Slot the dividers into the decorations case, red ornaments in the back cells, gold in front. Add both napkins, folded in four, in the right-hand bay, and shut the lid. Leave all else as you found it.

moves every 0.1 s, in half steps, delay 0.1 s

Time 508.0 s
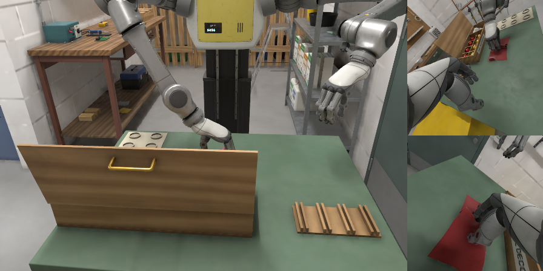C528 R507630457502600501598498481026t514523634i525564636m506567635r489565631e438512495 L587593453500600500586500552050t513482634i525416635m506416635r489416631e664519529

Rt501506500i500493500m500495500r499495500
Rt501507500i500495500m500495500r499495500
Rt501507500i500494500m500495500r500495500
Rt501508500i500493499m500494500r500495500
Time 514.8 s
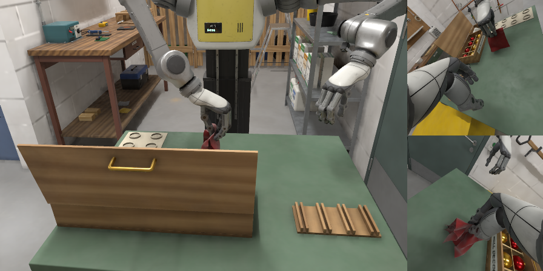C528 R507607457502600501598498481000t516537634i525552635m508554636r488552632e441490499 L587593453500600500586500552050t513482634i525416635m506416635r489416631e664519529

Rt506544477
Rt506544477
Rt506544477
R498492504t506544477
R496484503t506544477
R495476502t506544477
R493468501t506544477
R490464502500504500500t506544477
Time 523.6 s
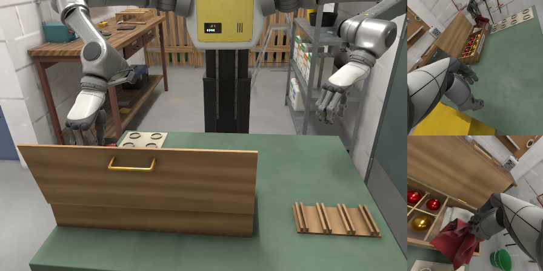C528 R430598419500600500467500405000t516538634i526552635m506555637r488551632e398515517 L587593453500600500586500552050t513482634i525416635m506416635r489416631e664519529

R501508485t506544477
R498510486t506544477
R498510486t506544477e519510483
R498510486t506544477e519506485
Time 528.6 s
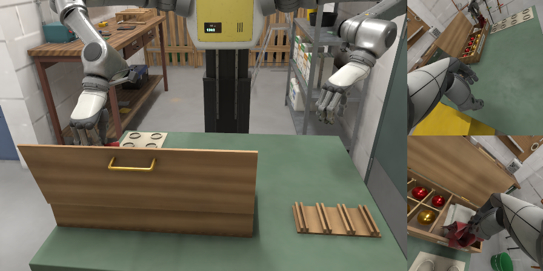C528 R431599423500600500473500404000t516538634i526552635m506555637r488551632e395515520 L587593453500600500586500552050t513482634i525416635m506416635r489416631e664519529

R499468502498502499500t506544477e506478496
R498454499t506544477e505472498
R498450499500504500500t506544477
R497450501t506544477
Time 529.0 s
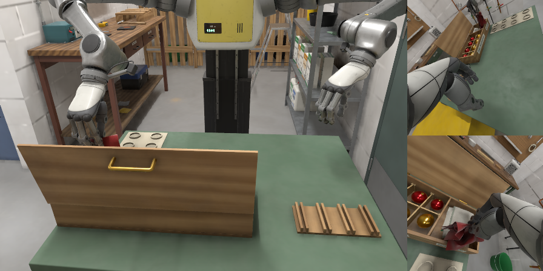C528 R431592422501600500472500404000t516538634i526552635m506555637r488551632e395511521 L587593453500600500586500552050t513482634i525416635m506416635r489416631e664519529

R498452504500504500500t506544477
R499460511500504500500t506544477
R502470519t506544477
R501480530500502500500t506544477
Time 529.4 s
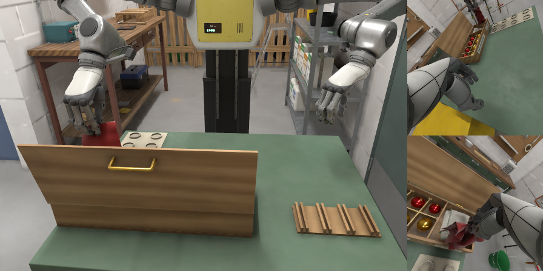C528 R431583424501600500469500405000t516538634i526552635m506555637r488551632e394505523 L587593453500600500586500552050t513482634i525416635m506416635r489416631e664519529

R502490541t506544477
R504494546t506544477
R503498548t506544477e487490518
R505500549t506544477
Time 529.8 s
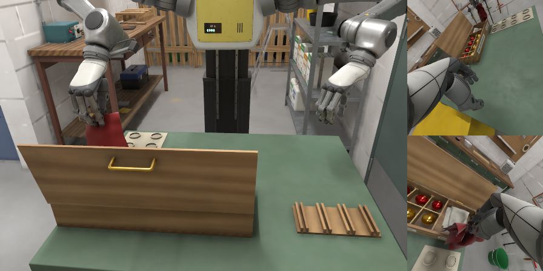C528 R432582432500600499469499405000t516538634i526552635m506555637r488551632e390503528 L587593453500600500586500552050t513482634i525416635m506416635r489416631e664519529

R505500549t506544477
R504502546t506544477
R504508542t506544477
R501518534502500501500t506544477
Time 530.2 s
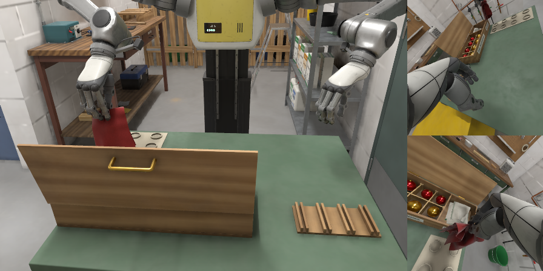C528 R433582442500600499469499405000t516538634i526552635m506555637r488551632e386503533 L587593453500600500586500552050t513482634i525416635m506416635r489416631e664519529

R501528525t506544477
R501536516t506544477
R502544510t506544477
R500536500t506544477e507520486
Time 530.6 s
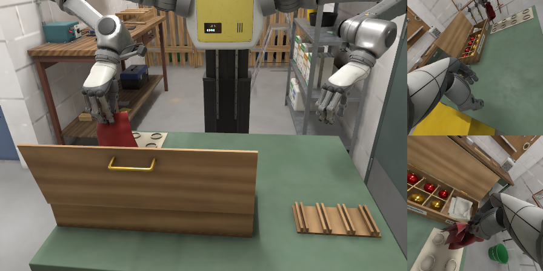C528 R433590445500600500469500405000t516538634i526552635m506555637r488551632e385507533 L587593453500600500586500552050t513482634i525416635m506416635r489416631e664519529

R499520488t506543477e510510483
R497502479t506544477e514506480
R496500476t506544477e513504482
R496500476t506544477
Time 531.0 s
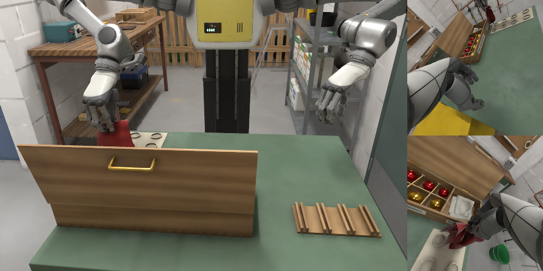C528 R433593441500600500469500405000t516538634i526552635m506555637r488551632e387508530 L587593453500600500586500552050t513482634i525416635m506416635r489416631e664519529

R496500476t506544477
R496500476t506544477
R496502476t506544477
R496504476t506544477
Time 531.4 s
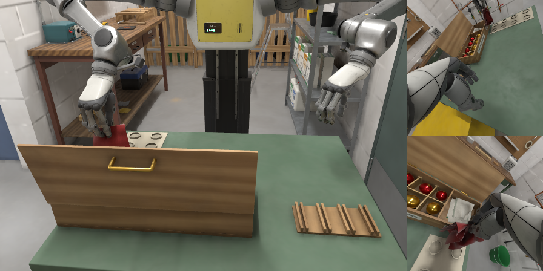C528 R432593435500600500469500405000t516538634i526552635m506555637r488551632e389509527 L587593453500600500586500552050t513482634i525416635m506416635r489416631e664519529

R496504476t506544477
R497506479t506544477
R497510479t506544477
R496512480t506544477
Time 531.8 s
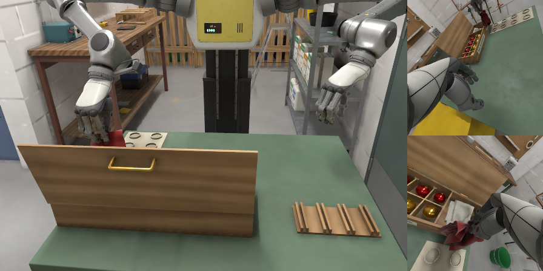C528 R431595430500600500469500405000t516538635i526552635m506555637r488551632e391511524 L587593453500600500586500552050t513482634i525416635m506416635r489416631e664519529

R498514481t506544477
R498514481t506544477
R497516483t506544477
R497516483t506543477e518512480
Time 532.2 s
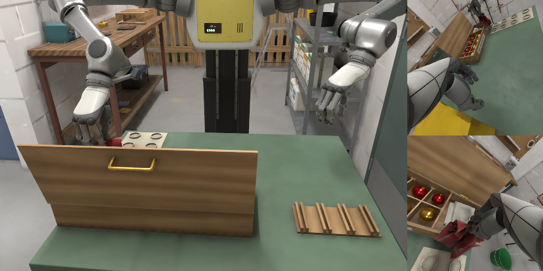C528 R431599426500600500469500405000t516538635i526552635m506555637r488551632e394514521 L587593453500600500586500552050t513482634i525416635m506416635r489416631e664519529

R497518483t506543477
R497516483t506544477
R496518485t506544477
R495520487t506544477
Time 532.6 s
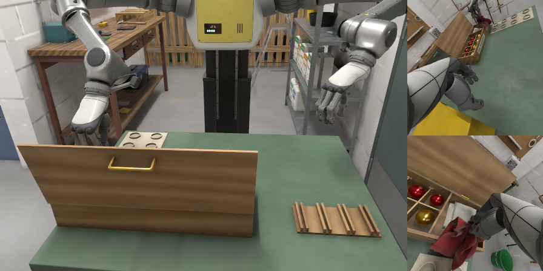C528 R431602422500600500469500405000t516538634i526552635m506555637r488551632e396516519 L587593453500600500586500552050t513482634i525416635m506416635r489416631e664519529

R498520486t506544477
R498514490t506544477
R499506497t506544477
Rt506544477
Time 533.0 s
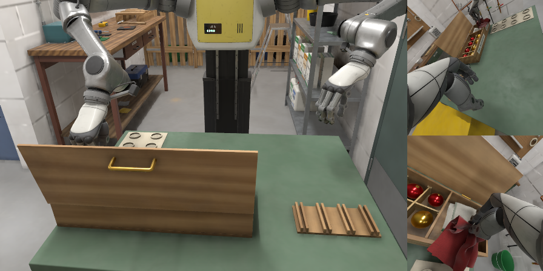C528 R430606419500600500469500405000t516538635i526552635m506555637r488551632e398519517 L587593453500600500586500552050t513482634i525416635m506416635r489416631e664519529

R499498502t506544477
Rt506544477
R500500500t506544477
R499504497t506544477
R498506495t506544477
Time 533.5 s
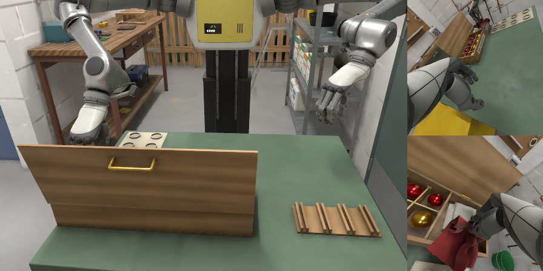C528 R430606419500600500469500405000t516538635i526552635m506555637r488551632e398520516 L587593453500600500586500552050t513482634i525416635m506416635r489416631e664519529

R498506495t506544477
R498504495t506544477
R498506495t506544477
R498506495t506544477
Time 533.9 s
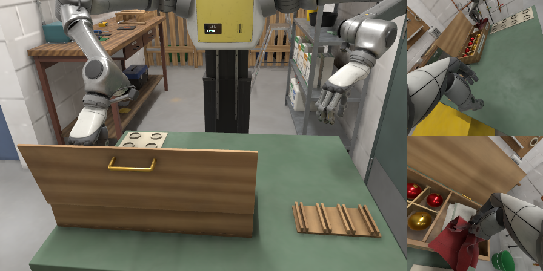C528 R430608417500600500469500405000t516538635i526552635m506555637r488551632e400521515 L587593453500600500586500552050t513482634i525416635m506416635r489416631e664519529

R498506495t506544477
R498506495t506544477
R498506495t506543477
R496506494500502500500t506543477
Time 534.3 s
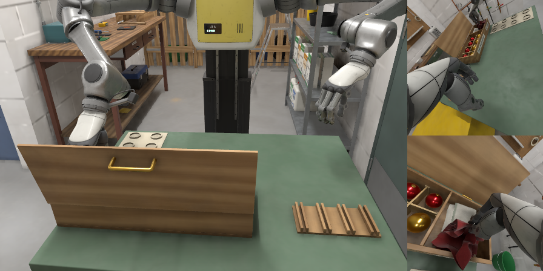C528 R430610415500600500469500405000t516538634i526552635m506555637r488551632e401523514 L587593453500600500586500552050t513482634i525416635m506416635r489416631e664519529

R496506494t506544477
R499506493t506544477
R499504493t506544477
R499504493t506543477
